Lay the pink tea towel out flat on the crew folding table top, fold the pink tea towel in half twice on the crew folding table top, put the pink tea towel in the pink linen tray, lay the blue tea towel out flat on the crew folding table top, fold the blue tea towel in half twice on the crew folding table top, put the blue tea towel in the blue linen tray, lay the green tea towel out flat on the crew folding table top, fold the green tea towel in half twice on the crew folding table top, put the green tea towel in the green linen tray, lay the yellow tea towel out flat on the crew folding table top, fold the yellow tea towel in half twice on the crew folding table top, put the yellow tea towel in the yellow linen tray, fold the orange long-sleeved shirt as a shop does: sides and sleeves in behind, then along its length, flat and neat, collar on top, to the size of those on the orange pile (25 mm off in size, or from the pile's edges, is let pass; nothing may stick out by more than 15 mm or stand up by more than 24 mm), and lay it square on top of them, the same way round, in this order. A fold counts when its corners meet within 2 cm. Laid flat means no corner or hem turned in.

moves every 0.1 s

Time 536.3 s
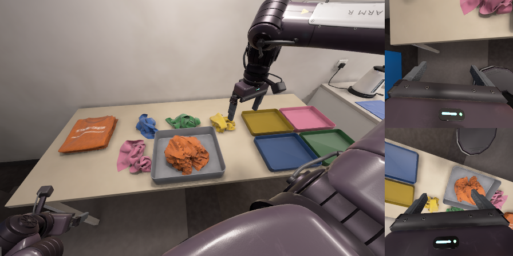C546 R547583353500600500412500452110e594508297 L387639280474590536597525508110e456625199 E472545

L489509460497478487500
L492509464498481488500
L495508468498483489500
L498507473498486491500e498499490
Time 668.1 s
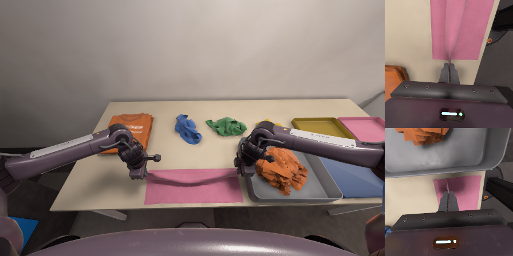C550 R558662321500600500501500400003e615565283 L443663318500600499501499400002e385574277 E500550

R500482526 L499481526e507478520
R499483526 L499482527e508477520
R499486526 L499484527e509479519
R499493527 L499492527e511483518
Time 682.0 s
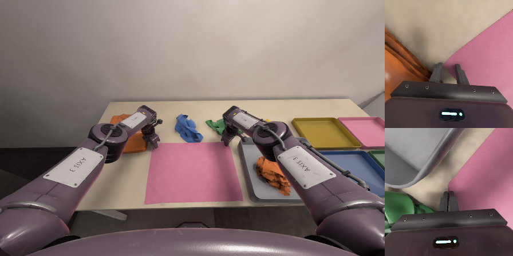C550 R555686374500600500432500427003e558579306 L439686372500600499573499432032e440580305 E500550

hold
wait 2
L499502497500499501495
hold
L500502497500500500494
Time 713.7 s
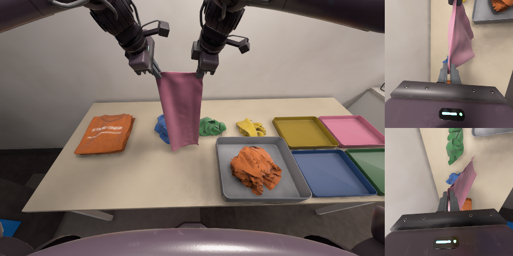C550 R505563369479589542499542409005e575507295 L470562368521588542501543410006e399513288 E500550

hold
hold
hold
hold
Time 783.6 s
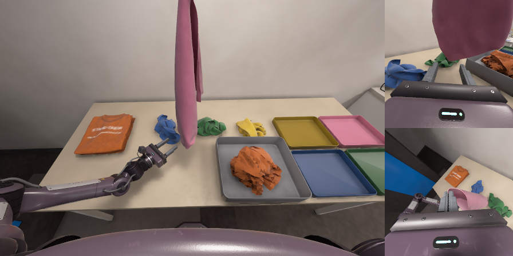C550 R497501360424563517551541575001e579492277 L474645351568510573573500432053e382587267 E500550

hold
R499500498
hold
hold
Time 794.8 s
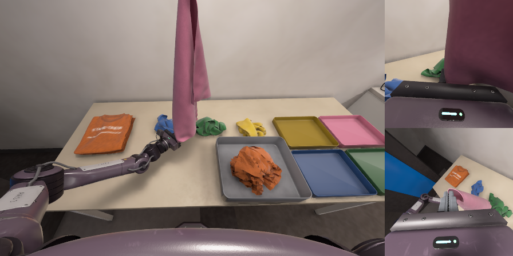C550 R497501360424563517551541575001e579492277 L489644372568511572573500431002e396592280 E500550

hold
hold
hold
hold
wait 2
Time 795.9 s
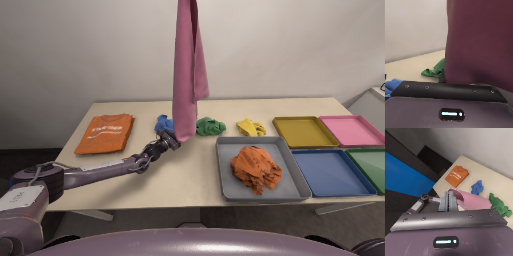C550 R497501360424563517551541575001e579492277 L489644372568511572573500431002e396592280 E500550

R502503499499502500500 L495499499500500501500e501494506
R507506500498504500500 L491497499500501503500
R516512501496507500500 L484494499500502506500
R524518503495511501500 L477492499499503510500
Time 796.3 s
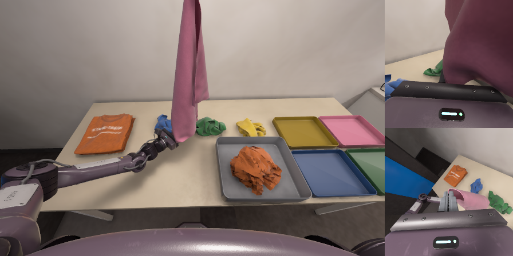C550 R501504361426564520556543571001e583492275 L486643372568514572572504431002e392588280 E500550

R529521504494513501500 L473490499499503512500
R531522504493513500500 L472488500499504512500
R531522504492514500500e522511493 L471489500498504512500
R530522505492514500500e522514497 L470489500498504512500
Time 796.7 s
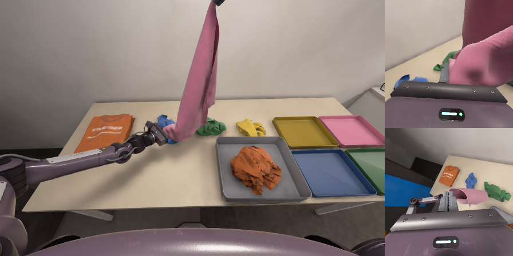C550 R513512363429565527567550556001e591495272 L475638373568526568567514427002e383577278 E500550

R530523506492514500500e521515497 L471490499499504512500
R531523506493514500500e519513495 L471489500499503512500
R531524505493513500500e519514496 L472489499499503512500
R531524504493513500500e518515497 L472488499499504512500
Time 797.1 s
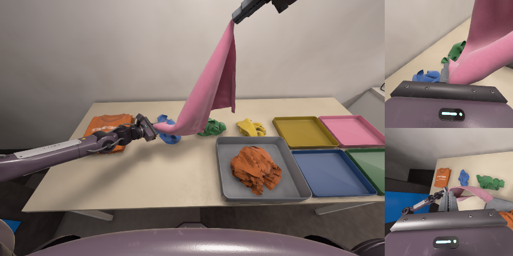C550 R529523366435568534576556532001e599501271 L461632372565541564559525423002e377566273 E500550

R527528502493513500500e517515495 L473487499498504512500
R522532501493513500500e517515494 L475484500498503511500
R518537501493512500500e517516495 L478481499499503510500
R516540500494512500500 L481480499499503510500
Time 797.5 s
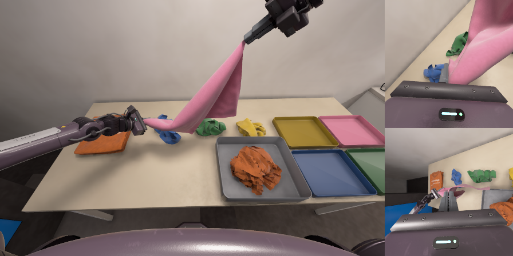C550 R540537368442572539580559510001e605507270 L451625372560553560550533420002e373559269 E500550

R517542501494512500500e518523499 L482480499499503510500
R518542501494511500500 L482479498499503510500
R518543500494511500500 L483479499499503510500
R517542500494512501500 L483479499499503510500
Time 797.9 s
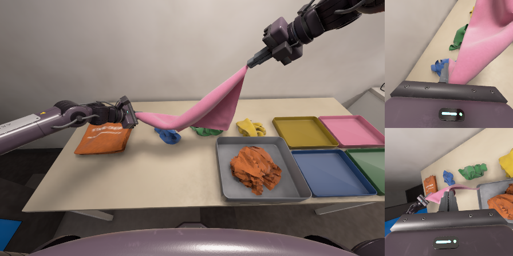C550 R548556369449575541580559491001e611516270 L443616372553563556541539418002e371553267 E500550

R517541500494512501500 L483478499499503510500
R517541500494511500500 L483479499499503510500
R517542499494511500500 L482479499499503511500
R516542499494512500500 L482480499499503510500
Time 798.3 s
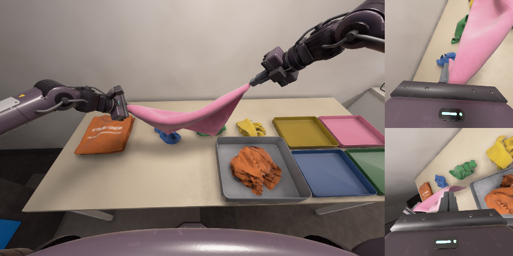C550 R556574369455579542576559472001e615523270 L436606372545572553531543415002e371549266 E500550

R516540499494511500500 L483481500499502509500
R515536499495510500500 L484483500499502509500
R512527499496508500500 L488487499499502507500e506487511
R507516498498505500500 L492491498499501504500
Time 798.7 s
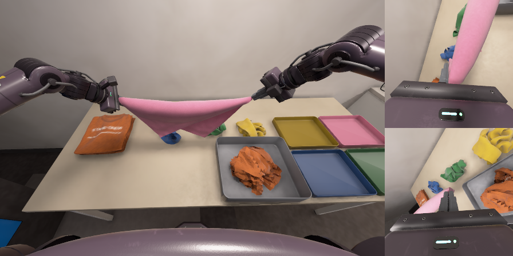C550 R563589369461582542570556456001e617528270 L430599372537578551523545414002e372545267 E500550

R502507498 L495496499
hold
L499501499500501500500
L499501499
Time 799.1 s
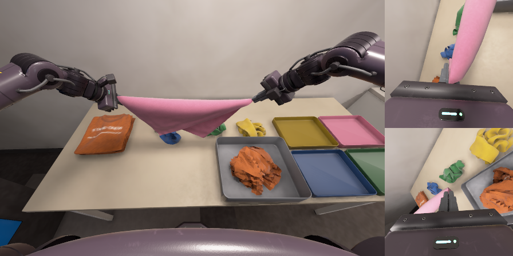C550 R564591369462582543570556455001e617529270 L429597372536578550521545413002e372544268 E500550

hold
hold
hold
hold
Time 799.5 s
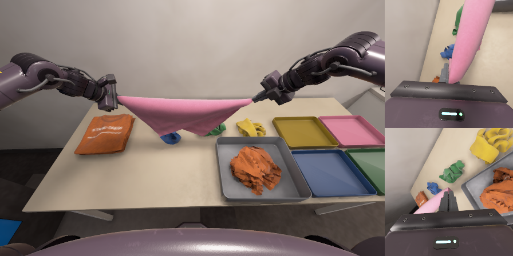C550 R564591369462582543570556455001e617529270 L429597372537579550521545413002e372544268 E500550

R499500499 L499500498
hold
hold
hold
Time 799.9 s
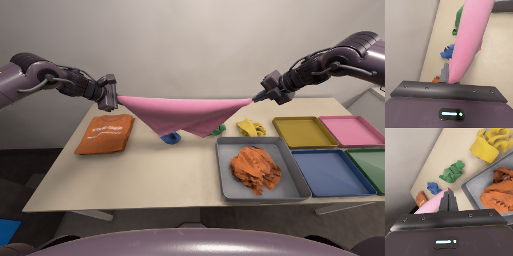C550 R564591369462582543570556455001e617529270 L429597372537579550521545413002e372544267 E500550

hold
B500505500
B500517500
B499531500
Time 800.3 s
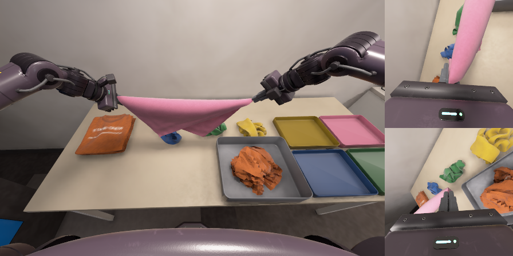C550 R564592369461582543569556455001e615529270 L429597372536579550521546413002e370544268 E500550

B499542500
B499549500
B499554500
B499550501
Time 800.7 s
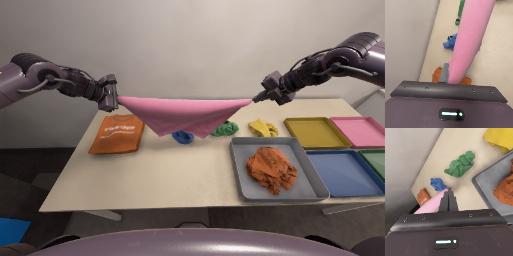C550 R567591369462582543570555455001e623530268 L432598371537578550522545413002e377544267 E500550

B499538500
B499523499
R508503500499500501500
hold
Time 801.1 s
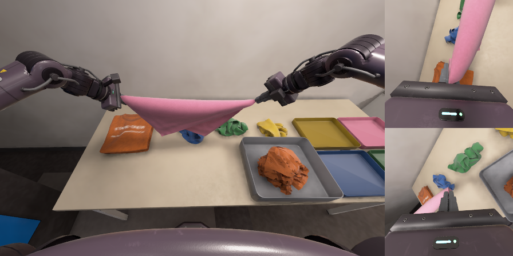C550 R569591369462582542570555455001e624530268 L434598372537578550521545413002e378544269 E500550

hold
hold
hold
R496499498
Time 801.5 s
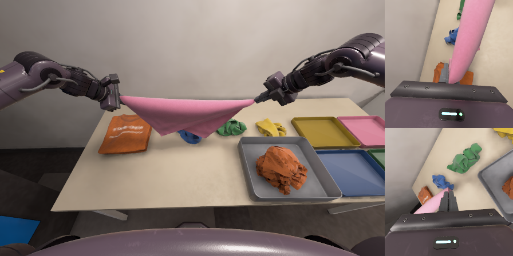C550 R568592369461582542569556455001e621530268 L433598371536579550521545413002e375544268 E500550

hold
hold
hold
hold
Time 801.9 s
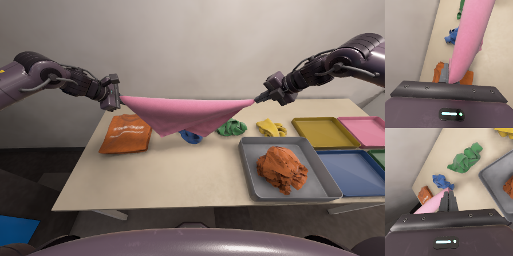C550 R568592369462582542570556455001e622530268 L433598371537578550521545413002e376544268 E500550

hold
hold
hold
hold
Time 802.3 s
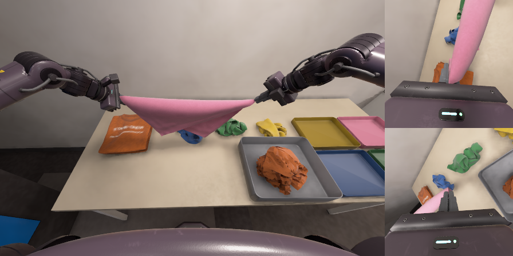C550 R568591369462582542570556455001e622530268 L433598371537578550521545413002e376544268 E500550

hold
hold
hold
hold
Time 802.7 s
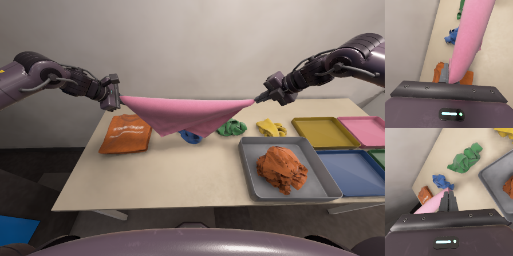C550 R568592369462582542570556455001e622530268 L433598371537578550521545413002e376544268 E500550

hold
hold
hold
hold
hold
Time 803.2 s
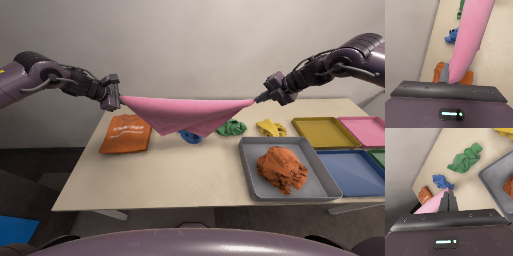C550 R568591369462582542570556455001e622530268 L433598371537578550521545413002e376544268 E500550

hold
R500503498 L500503498
R500508498 L500507497
R500515496e501510503 L500515497
